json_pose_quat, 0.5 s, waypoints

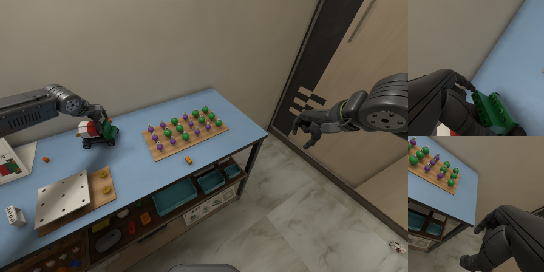R 432 -270 205, 0 -1 -100, 99 17 -1, 26, tips 13 13 105, 13 66 105, 5 37 62, -8 33 56, -18 33 50. L 620 416 93, -2 1 -100, -99 -16 1, 50, tips 12 3 104, 13 -81 105, 5 -37 55, -9 -36 48, -18 -35 44. Base. Head 0 46. Camera 134 0 521, 70 0 -72, 0 -100 0
{"right": {"position": [0.432, -0.270, 0.205], "rotation": [0.000, 0.644, 0.765, -0.004], "gripper": 0.026, "thumb": [0.013, 0.013, 0.105], "index": [0.013, 0.066, 0.105], "middle": [0.005, 0.037, 0.062], "ring": [-0.008, 0.033, 0.056], "little": [-0.018, 0.033, 0.050]}, "left": {"position": [0.620, 0.416, 0.093], "rotation": [0.002, 0.763, -0.646, -0.009], "gripper": 0.050, "thumb": [0.012, 0.003, 0.104], "index": [0.013, -0.081, 0.105], "middle": [0.005, -0.037, 0.055], "ring": [-0.009, -0.036, 0.048], "little": [-0.018, -0.035, 0.044]}, "base": [0.000, 0.000, 0.000], "head": [-0.001, 0.799]}

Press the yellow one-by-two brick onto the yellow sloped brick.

{"right": {"index": [0.013, 0.065, 0.105], "ring": [-0.008, 0.033, 0.055]}, "left": {"position": [0.588, 0.324, 0.133], "rotation": [0.002, 0.798, -0.603, -0.008], "gripper": 0.053, "thumb": [0.013, 0.006, 0.104], "index": [0.013, -0.084, 0.105], "middle": [0.005, -0.037, 0.062], "ring": [-0.009, -0.035, 0.054], "little": [-0.018, -0.033, 0.048]}}
